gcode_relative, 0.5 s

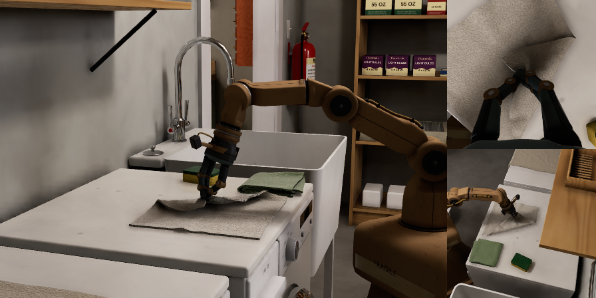R 493 -216 48, 36 -2 -93, 24 -96 11, 0, tips 0 -6 123, 10 -2 123, -10 6 124. Camera 1028 967 415, -43 -88 -20, -90 44 -1

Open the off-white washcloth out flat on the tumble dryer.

G91 G1 X-12.9 Y-63.9 Z27.5 A7.1 B-11.5 C-16.2 S0.0
